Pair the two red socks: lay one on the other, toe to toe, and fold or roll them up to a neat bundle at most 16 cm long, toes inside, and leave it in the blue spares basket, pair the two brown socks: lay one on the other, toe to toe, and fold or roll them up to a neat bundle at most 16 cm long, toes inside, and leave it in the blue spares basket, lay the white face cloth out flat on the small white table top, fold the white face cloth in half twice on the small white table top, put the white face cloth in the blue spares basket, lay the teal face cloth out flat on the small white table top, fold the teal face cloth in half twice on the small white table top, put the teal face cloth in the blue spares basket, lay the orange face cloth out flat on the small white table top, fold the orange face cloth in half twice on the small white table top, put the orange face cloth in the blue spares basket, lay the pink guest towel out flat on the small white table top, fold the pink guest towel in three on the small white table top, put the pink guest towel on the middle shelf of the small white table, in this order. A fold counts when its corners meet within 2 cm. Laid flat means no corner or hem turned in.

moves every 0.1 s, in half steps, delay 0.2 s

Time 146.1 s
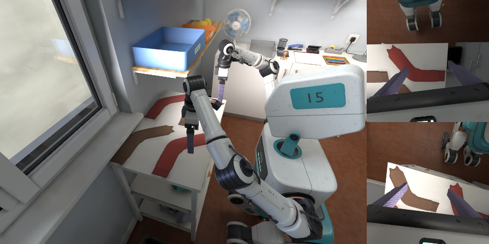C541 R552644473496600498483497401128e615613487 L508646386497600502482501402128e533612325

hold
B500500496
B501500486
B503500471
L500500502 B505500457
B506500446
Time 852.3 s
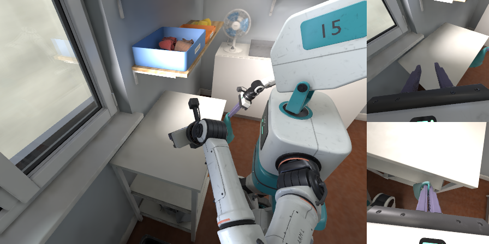C541 R573696492456589510514496599004e671603483 L492622377463569562586500551044e529593259

R500466500e500464500 L500466500e498464500
R500460500e500460500 L500462500e500460500
R500458500e500460500 L500460500e500458500
R500458500e500458500 L500458500e500458500
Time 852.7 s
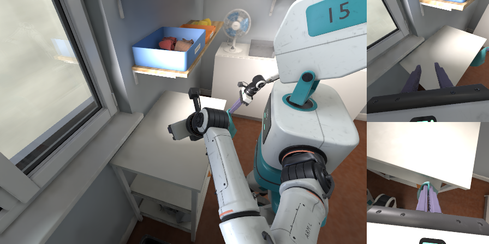C541 R573688492456589510514496599004e671594483 L492614377463569562586500551044e529585260

R500460502e500460500 L500460500e500460500
R500460500e500460500 L500460500e500460500
R500460500e500460500 L500458500e500458500
R500460500e500460500 L500460500e500458500
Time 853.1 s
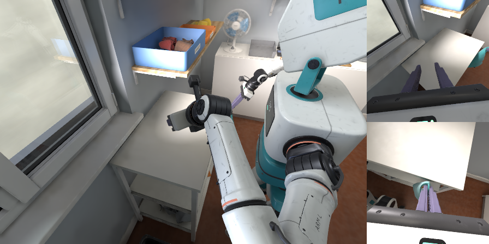C541 R573679492456589510514496599004e671585483 L492605377463569562586500551044e529576260

R500464500e500462502 L500464500e500460500
R500470500e498464504 L500472500e500464498
R500478500e498474504 L500480500e500474500
R500488500e500486502 L500488500e500486500
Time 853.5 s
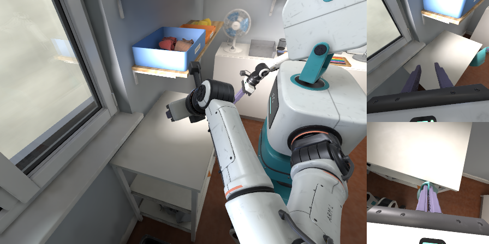C541 R573670492456589510514496599004e671577483 L492597377463569562586500551044e529567259

hold
hold
hold
hold
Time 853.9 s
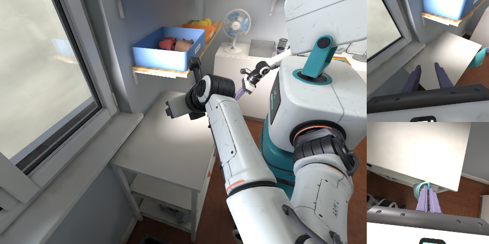C541 R573668492456589510514496599004e670573484 L492595377463569562586500551044e529563259

hold
hold
hold
hold
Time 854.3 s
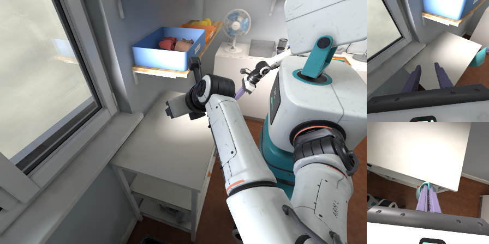C541 R573668492456589510514496599004e670573484 L492595377463569562586500551044e529563259

hold
hold
hold
hold
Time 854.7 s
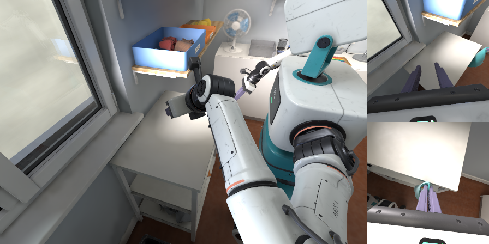C541 R573668492456589510514496599004e670573484 L492595377463569562586500551044e529563259

hold
hold
hold
hold
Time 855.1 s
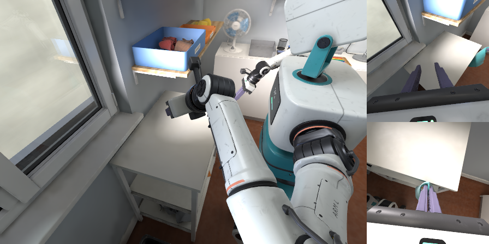C541 R573668492456589510514496599004e670573484 L492595377463569562586500551044e529563259

hold
hold
hold
hold
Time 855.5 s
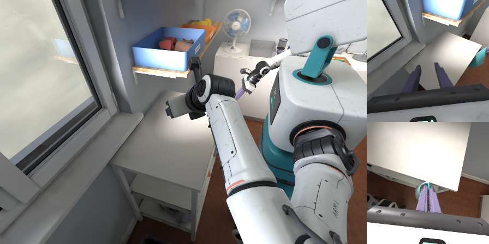C541 R573668492456589510514496599004e670573484 L492595377463569562586500551044e529563259

hold
hold
hold
hold
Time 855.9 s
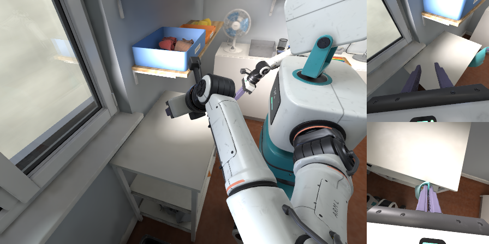C541 R573668492456589510514496599004e670573484 L492595377463569562586500551044e529563259

hold
hold
R479494508500502502500
R454488515500502504500
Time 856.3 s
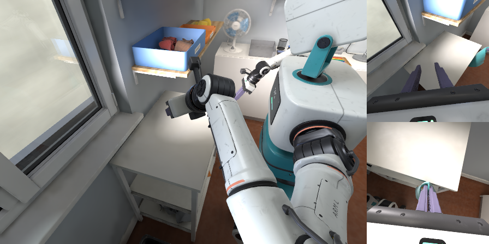C541 R573668492456589510514496599004e670573484 L492595377463569562586500551044e529563259

R432484519502500504500
R416480517502500504500 L500500500
R408472518501502506500
R410466516501502506500
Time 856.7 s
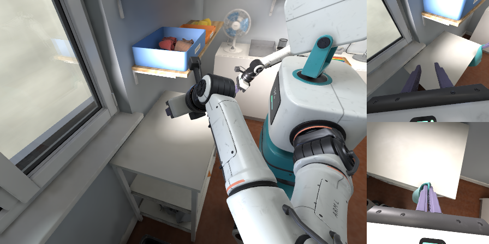C541 R559665496454588510515496599004e662578492 L492595377463569562586500551044e529563259

R422458498501500506500
R432450477501500506500
R438448455501500506500
R444452442502500504500
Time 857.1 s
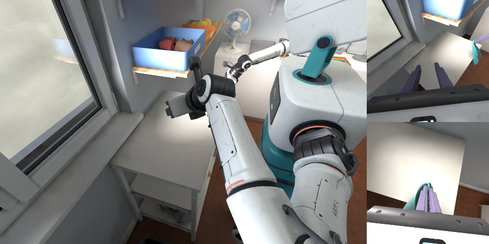C541 R542656496450586511515496599004e651584499 L492595377463569562586500551044e529563259

R449452436502500504500
R455452433
R455452431500500504500
R455452433
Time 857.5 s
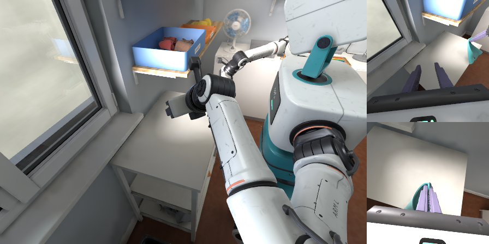C541 R532646484448585512515496599004e641587503 L492595377463569562586500551044e529563259

R457450435500502504500e412506511
R458452437e411496507
R458452439502500504500
R456450439501500506500
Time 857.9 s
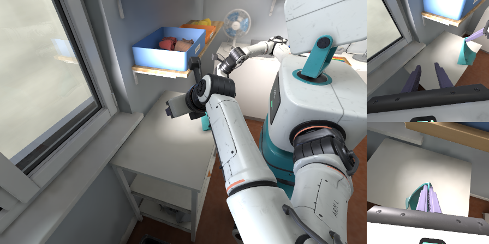C541 R522636469446583512516496599004e624589507 L492595377463569562586500551044e529563259

R454448439501502508500
R454444437501504508500
R457444435501506508500
R457442435501508510500
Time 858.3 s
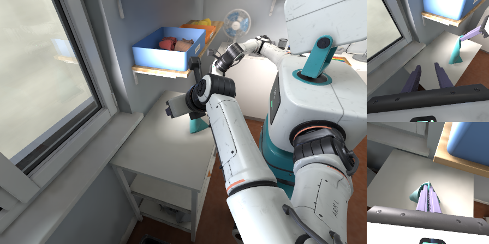C541 R512624456443581513517496599004e603588506 L492595377463569562586500551044e529563259

R459442435501506510500
R459440435501506510500e417464453
R458438439503506510500e425458450
R458438441503504512500e435458447
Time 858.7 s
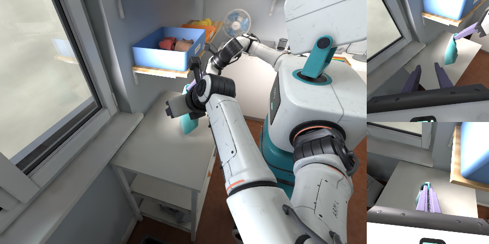C541 R503612442438577517522496598004e582583498 L492595377463569562586500551044e529563259

R460438441503502512500
R464438444502500514500
R471446455503500512500
R477460469501500510500
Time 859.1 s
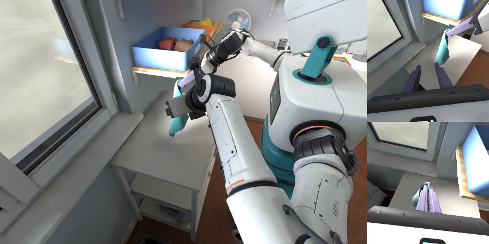C541 R494598428433571520525496597004e567574487 L492595377463569562586500551044e529563259

R488478485
hold
hold
hold
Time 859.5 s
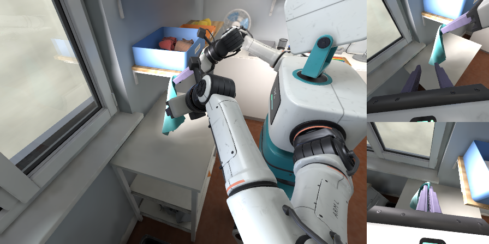C541 R490591423429567521525496597004e561569480 L492595377463569562586500551044e529563259

hold
hold
hold
hold
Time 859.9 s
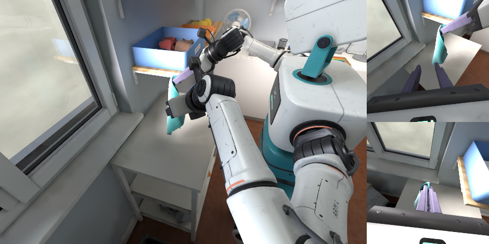C541 R490591423428567520524497597004e561569480 L492595377463569562586500551044e529563259

hold
hold
hold
hold
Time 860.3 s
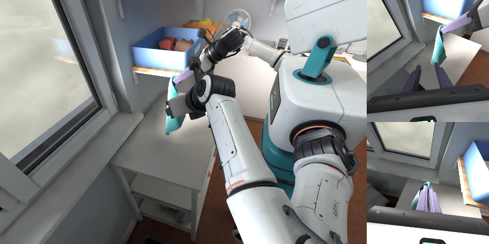C541 R490591423428567520524497597004e561569480 L492595377463569562586500551044e529563259

hold
hold
hold
hold
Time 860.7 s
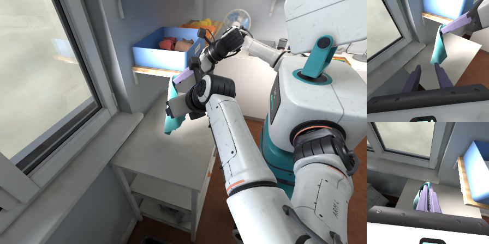C541 R490591423428567520524497597004e561569480 L492595377463569562586500551044e529563259

hold
hold
hold
hold
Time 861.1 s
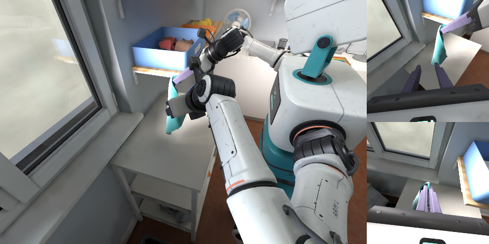C541 R490591423428567520524497597004e561569480 L492595377463569562586500551044e529563259

hold
hold
hold
hold
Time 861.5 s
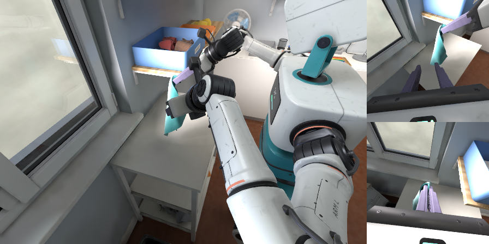C541 R490591423428567520524497597004e561569480 L492595377463569562586500551044e529563259

hold
hold
hold
hold
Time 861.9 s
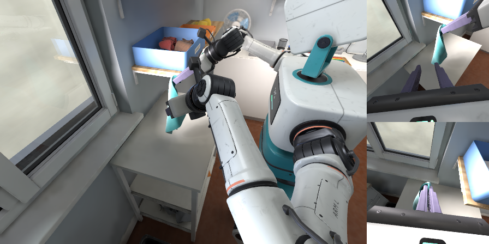C541 R490591423428567520524497597004e561569480 L492595377463569562586500551044e529563259

hold
hold
hold
hold
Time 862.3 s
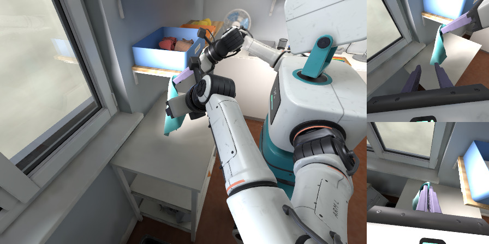C541 R490591423428567520524497597004e561569480 L492595377463569562586500551044e529563259

hold
hold
hold
hold
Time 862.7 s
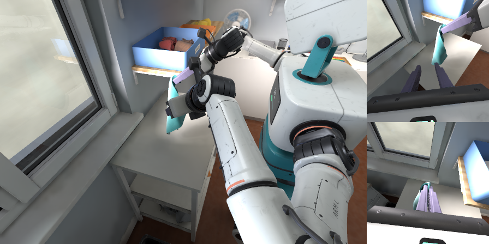C541 R490591423428567520524497597004e561569480 L492595377463569562586500551044e529563259

hold
hold
hold
hold
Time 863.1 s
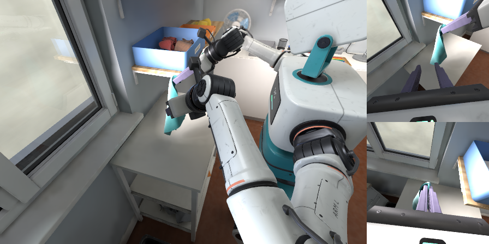C541 R490591423428567520524497597004e561569480 L492595377463569562586500551044e529563259

hold
hold
hold
hold
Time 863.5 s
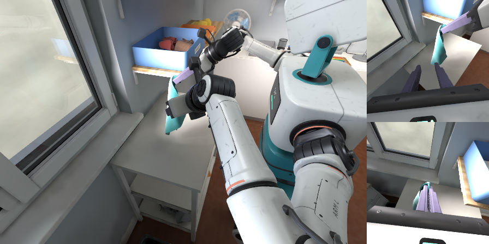C541 R490591423428567520524497597004e561569480 L492595377463569562586500551044e529563259

hold
hold
hold
hold
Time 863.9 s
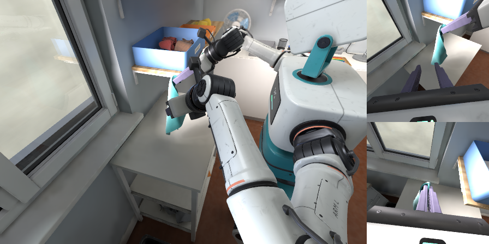C541 R490591423428567520524497597004e561569480 L492595377463569562586500551044e529563259

hold
hold
hold
hold
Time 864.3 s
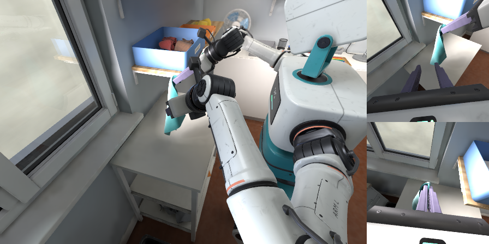C541 R490591423428567520524497597004e561569480 L492595377463569562586500551044e529563259

hold
hold
hold
hold
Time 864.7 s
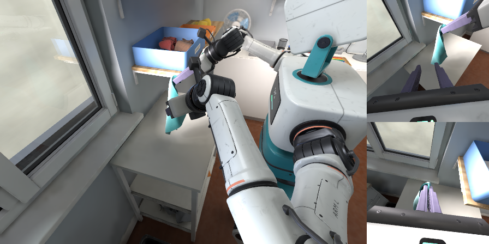C541 R490591423428567520524497597004e561569480 L492595377463569562586500551044e529563259

L503520508502504500500
L506540515506510503500
L510560521510512503500
L513574528512512505500
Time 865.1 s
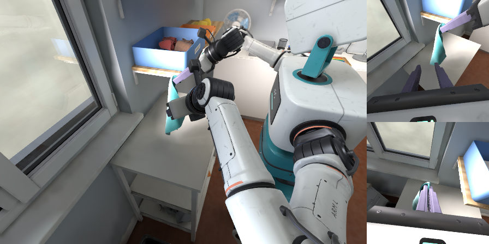C541 R490591423428567520524497597004e561569480 L492599379465568565588500548044e528565259

L513578532513512505500
L513576534512512505500
L514576534510510505500
L516576536510510503500e472528519
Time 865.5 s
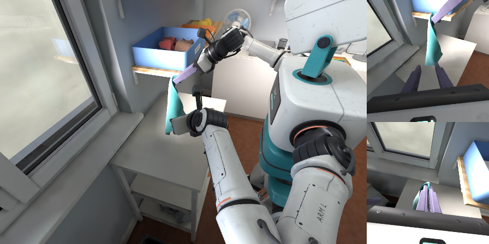C541 R490591423429567520524497597004e561569480 L495613384469561572591499540044e527571258

L516576538510510503500e469536523
L514574538510508503500e469552527
L512574539508506503500e467562531
L512572539508506503500
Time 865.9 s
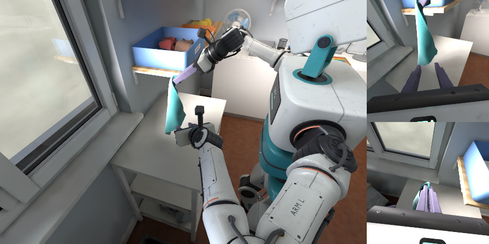C541 R490591423429567520525497597004e561569480 L499632393473555579595499533044e519582264

L511560533506504503500
L506542523504502502500e492556517
L501520512e499536506
Le500510502
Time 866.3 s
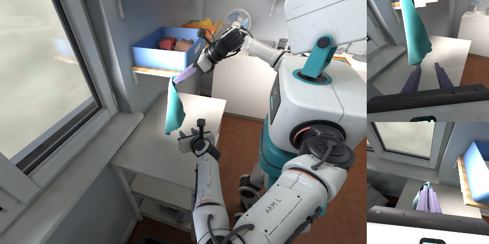C541 R490591423429567520524497597004e561569480 L501644400475551582596499530044e515593269

hold
hold
hold
hold
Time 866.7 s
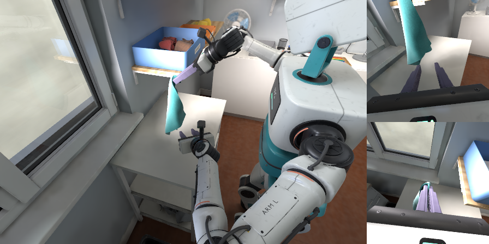C541 R490591423428567520524497597004e561569480 L501646401475550583596499529044e515597270

hold
R500498502508500497500
R498498502517496494500
R498498502521494490500
R498500504526494487500e496464479
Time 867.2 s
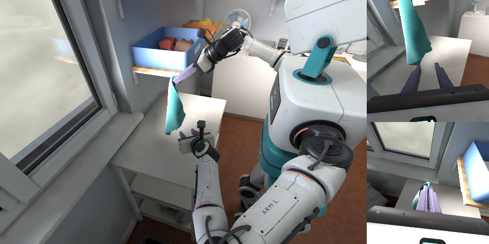C541 R490591423429567522524494597004e561568479 L501646401475551583596499529044e515597270

R498502504528492485500e500454478
R500500502526492485500
R500500504526490483500e499464476
R497500506526490483500e503458474
